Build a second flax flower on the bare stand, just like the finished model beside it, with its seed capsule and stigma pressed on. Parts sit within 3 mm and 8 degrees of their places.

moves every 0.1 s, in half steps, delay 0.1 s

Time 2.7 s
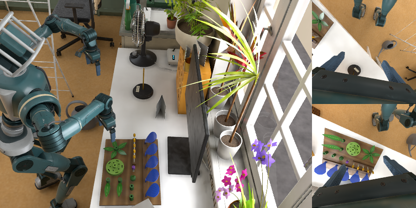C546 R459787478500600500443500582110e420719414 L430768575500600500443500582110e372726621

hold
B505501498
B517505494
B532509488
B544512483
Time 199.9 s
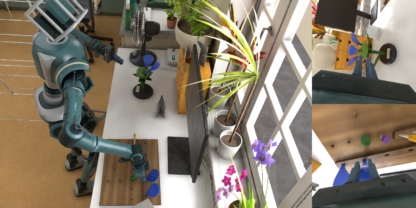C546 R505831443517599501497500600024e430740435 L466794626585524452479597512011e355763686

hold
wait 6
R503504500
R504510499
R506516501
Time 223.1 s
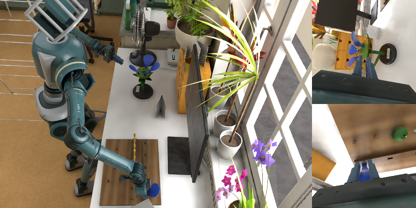C546 R507837423516599501496500600020e435745437 L466794626585524452479597512011e355763686

R500500500500500500493
hold
R501500502500500497495
hold
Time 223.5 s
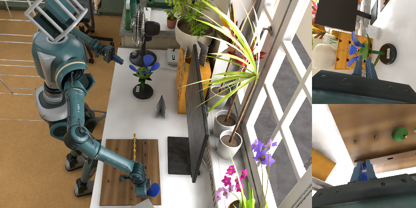C546 R507837423516599501496500600013e435745437 L466794626585524452479597512011e355763686

R501500502500500500495
R500500500500500500504
R500500500500500500500
hold
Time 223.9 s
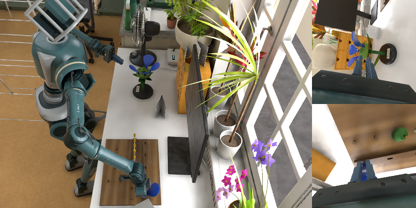C546 R507837423517599501497500600013e434745437 L466794626585524452479597512011e355763686

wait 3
R503498500
R503496500
R503492500
R503490500
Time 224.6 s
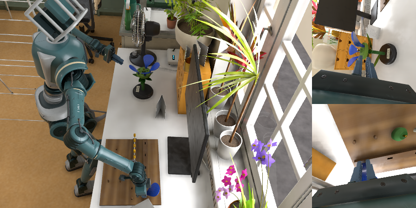C546 R507837423516599501497500600013e434745437 L466794626585524452479597512011e355763686

R503488500
R503486500
R503482500
R500482500
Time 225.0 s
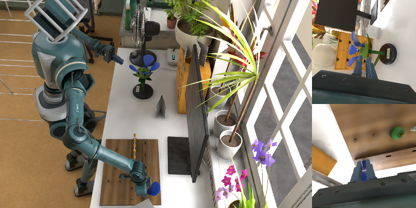C546 R508834423517599501497500600013e433744436 L466794626585524452479597512011e355763686

R499484498
R500482500500498500500
R497474500500494500500
R496464501500492500500
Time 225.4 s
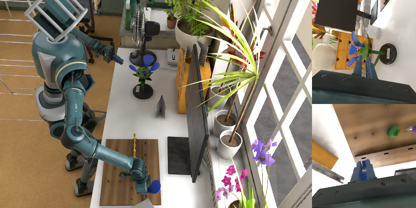C546 R508830423517599501495500600013e432743436 L466794626585524452479597512011e355763686

R496456508500488500500
R499452518500484500500e482498499
R501458532500476500500
R500468543500472500500
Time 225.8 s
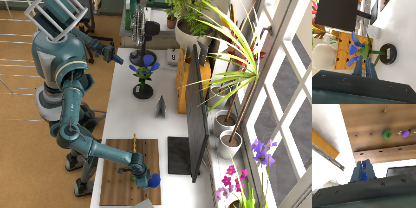C546 R507820426517598503485500599013e427742435 L466794626585524452479597512011e355762686

R496474551500468500500
R494476555502466499500e486500498
R494478555502466499500
R494476555500466500500
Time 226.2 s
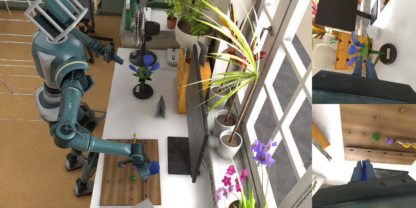C546 R507815436517598506464500593013e424741435 L466794626585524452479597512011e355763686

R494476555500464500500
R493482550501464502500e497502500
R494482552503466500500
R497478552502466499500
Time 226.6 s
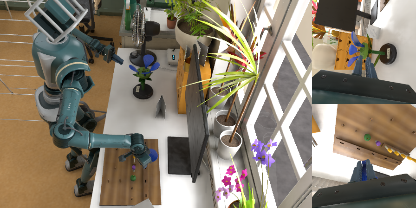C546 R505810449514598511438500578013e423741435 L466794626585524452479597512011e355763686

R496476555502466499500
R496478558500466500500
R498480557500466500500
R498480557502466499500e516504501
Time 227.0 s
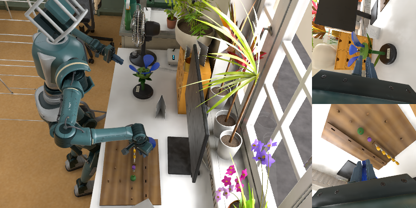C546 R504805460512598515422500562013e424740435 L466794626585524452479597512011e355763686

R496478555503466500500
R495478554501464502500
R495480554500464500500
R495480556502466499500
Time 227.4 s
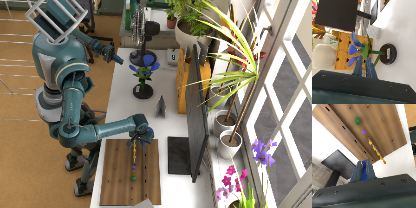C546 R503800474507598518407500536013e429740435 L466794626585524452479597512011e355763686

R492480559503466500500
R493480565502466499500
R495478576502468499500
R495474591501470502500
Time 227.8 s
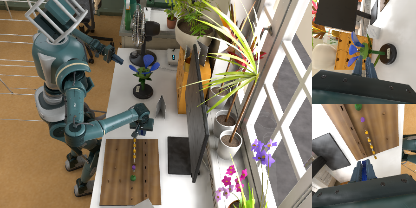C546 R502796486503598520401500514013e435739436 L466794626585524452479597512011e355763686

R495472596501472502500
R496472598503474500500
R498474594503476500500
R498476591503476500500e575484534
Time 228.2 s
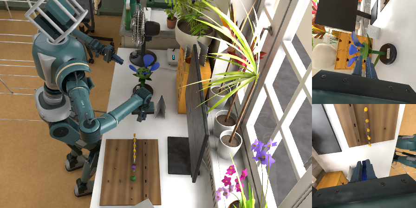C546 R501789509498598521401500490013e449737440 L466794626585524452479597512011e355764686

R496474595503476500500
R494472599502476499500e580476550
R494474599502476499500
R496474598503476500500e575474564
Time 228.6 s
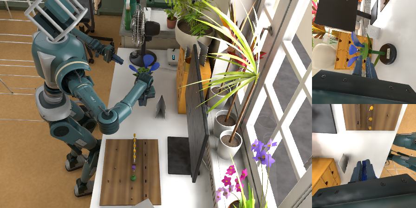C546 R500783530494598521404500471013e466733449 L466794626585524452479597512011e355762686

R497474592501476502500 Le500506503
R497472590503476500500e561474572
R495472591503476500500
R494468592502476499500
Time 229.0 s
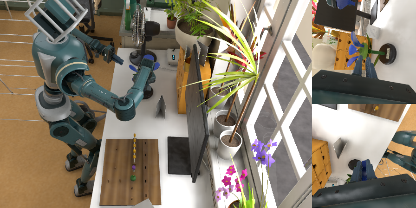C546 R499778550489597521411500454013e482729464 L466794626585524452479597512011e355763686

R491476594501476502500
R493478595501476502500
R495482594503478500500
R493486595503480500500
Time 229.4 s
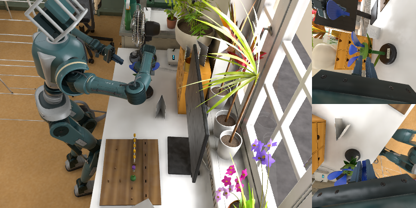C546 R497772571485597518421499439013e493724483 L466794626585524452479597512011e355763686

R495492596503484500500e521486594
R495500596502488499500
R496504598502492499500
R494506599501494502500
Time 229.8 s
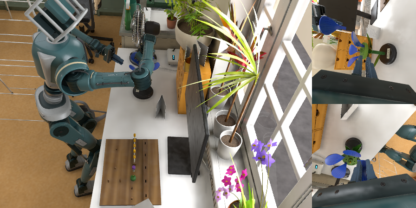C546 R496771590483597517428500431013e498721504 L466794626585524452479597512011e355763686

R497508600501496502500
R499514598502496499500
R499530583502496499500
R500548560502496499500
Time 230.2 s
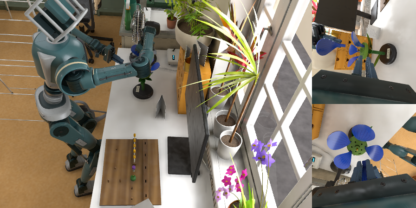C546 R495774614481597517432499427013e497722527 L466794626585524452479597512011e355763686

R501562532
R501564512
R500552500
R497542500
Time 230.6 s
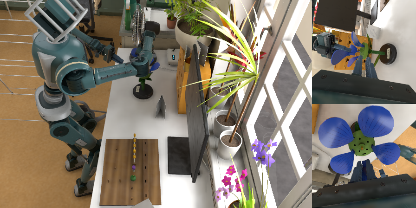C546 R495787620481597517432500426013e496729535 L466794626585524452479597512011e355763686

R499528498
R499516498
R499506498
R500502500
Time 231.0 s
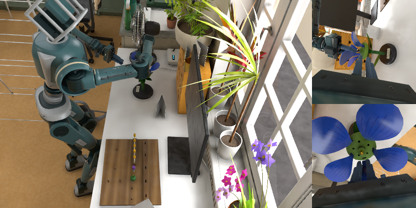C546 R494792620481597517432500426013e496732535 L466794626585524452479597512011e355763686

hold
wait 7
R500504500500498500500
R502510499500494500500
R502512499
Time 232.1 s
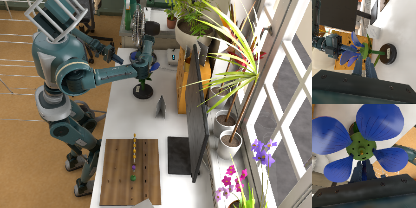C546 R494792620481597517432500426013e496732535 L466794626585524452479597512011e355763686

R500510500
R500508500
R500508500
hold
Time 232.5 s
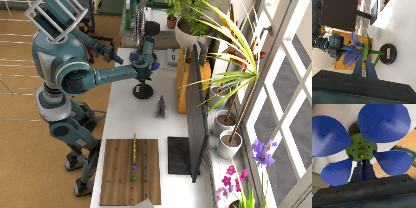C546 R495794620481597516434500425013e496734536 L466794626585524452479597512011e355763686

R501504502
R501504502
R500504500
hold
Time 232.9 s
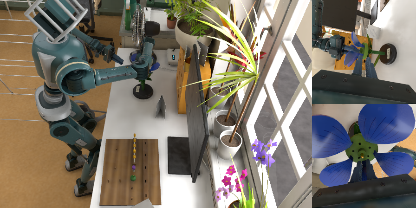C546 R495796620481597516434500425013e496734536 L466794626585524452479597512011e355763686

R499502498
hold
R500502500
hold
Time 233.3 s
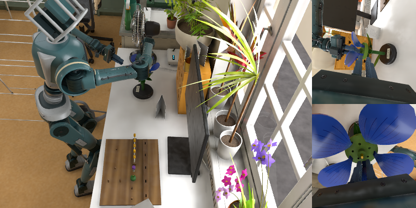C546 R495796620481597517434500425013e496734536 L466794626585524452479597512011e355763686

R500502500
R500506500
R500508500
R499508498
R498506497
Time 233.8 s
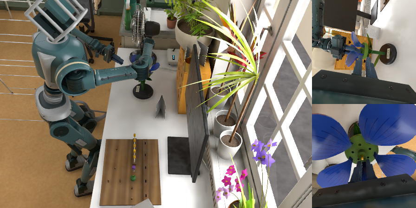C546 R495797620481597516434500425013e496735536 L466794626585524452479597512011e355763686

R499506498
R499508498
R500508500
R500508500
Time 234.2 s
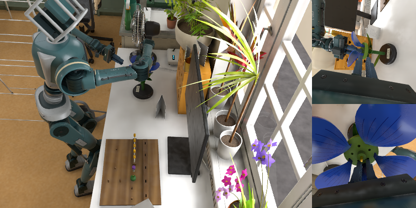C546 R494799619481597517434500425013e496736536 L466794626585524452479597512011e355763686

R500506500
R500500500
hold
hold
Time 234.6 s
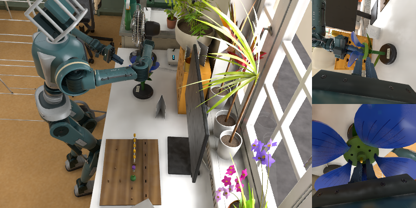C546 R494799619481597517434500425013e496736536 L466794626585524452479597512011e355763686

hold
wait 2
R500500500500500500514
R500500500500500500511
hold
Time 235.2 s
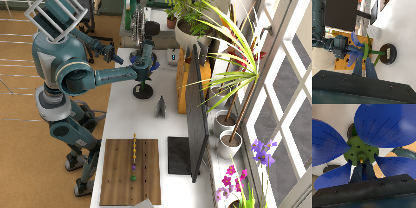C546 R494799619481597517434500425015e496736536 L466794626585524452479597512011e355763686

hold
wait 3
R500498500
R503492500
R504482499
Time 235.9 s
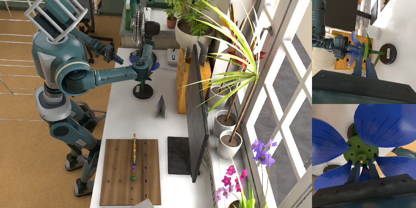C546 R494799619481597516434500425024e496736536 L466794626585524452479597512011e355763686

R506472495
R507462492
R508454491
R508448491499500498500
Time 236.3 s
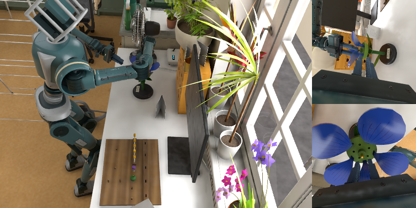C546 R496792618481597517434500425024e496733534 L466794626585524452479597512011e355763686

R505446494495500496500
R503450498496500495500
R502460503498500497500
R503472500496500498500
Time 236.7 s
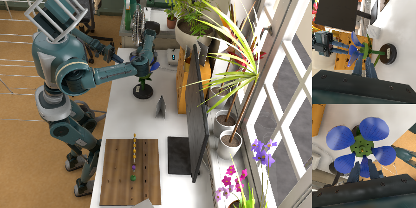C546 R497781617483597515434500425024e496727534 L466794626585524452479597512011e355763686

R500482500
R500492500499500498500
hold
R500500500
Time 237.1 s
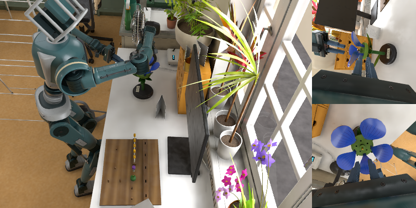C546 R497777618484598513434500425024e495724535 L466794626585524452479597512011e355763686

hold
R500500500500500500522
R501500494
R500500487500496500500
R499500478500492500500
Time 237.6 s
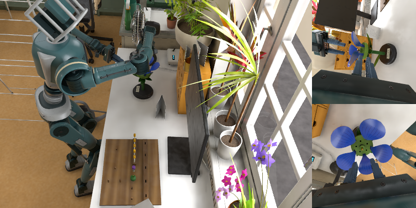C546 R497778617484598513435500424042e496724534 L466794626585524452479597512011e355763686

R497500470499490498500
R499502456499484498500
R503502440499480498500
R502500426498476497500
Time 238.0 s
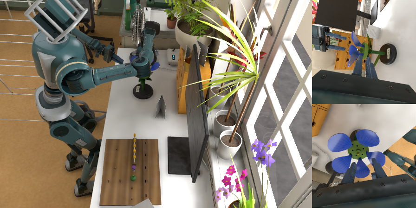C546 R497778609484598511443500418046e497724528 L466794626585524452479597512011e355763686

R501498417498472497500
R498502407498468497500
R496506401498466497500
R499508401498466497500
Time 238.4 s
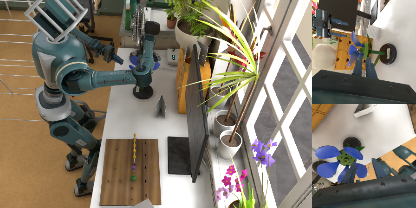C546 R497778592485599507459500409046e499724513 L466794626584524452479597512011e355763686

R500508403498464497500
R500510410498464497500
R499516416499466498500
R499518421499466498500
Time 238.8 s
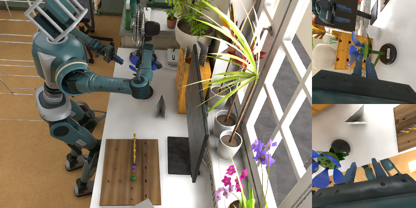C546 R496780569487599502488500401046e497726494 L466794626584524452479597512011e355763686

R498520424500466497500
R497524425500466497500e475506436
R495528424499464498500
R497528422499464498500
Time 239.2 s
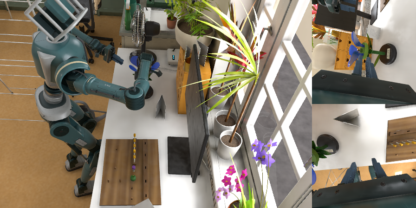C546 R495785552489599499514501401046e492728479 L466794626585524452479597512011e355762686

R499528421500466497500
R500524420500466497500
R499524421500466497500
R500524423500464497500
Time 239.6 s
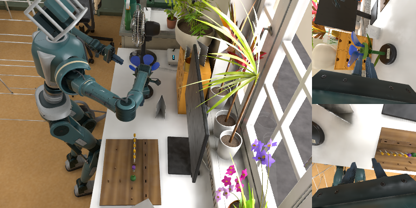C546 R495791534491600497540500408046e483731465 L466794626584524452479597512011e355762685

R501524424500464497500
R501524424500466497500
R500524423502466499500
R499524421502464499500e434514452
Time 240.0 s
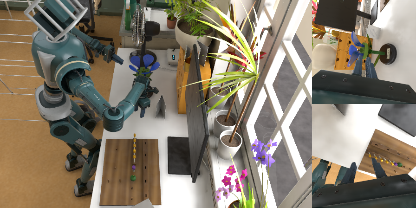C546 R495796517495600496563500422046e471733452 L466794626584524452479597512011e355762685

R498524424500464497500
R498526424500466497500
R500528423502466499500e433508467
R501528422502466499500
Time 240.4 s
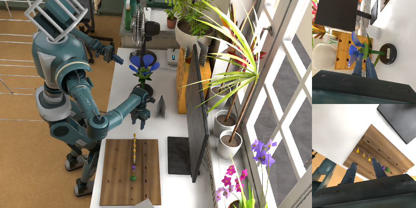C546 R494802500497600496581500441046e456735443 L466794626585524452479597512011e355763686

R501526422502464499500
R498526417502466499500e434500479
R496526411502470499500
R493528408503474500500e435502486
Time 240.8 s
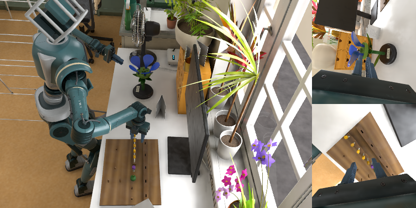C546 R494808481499600497593500464046e442736437 L466794626585524452479597512011e355763686

R493530408503478500500 Le500492497
R493530408502480499500e451500494
R493528408502480499500 Le500496497
R493534413502482499500e466510498
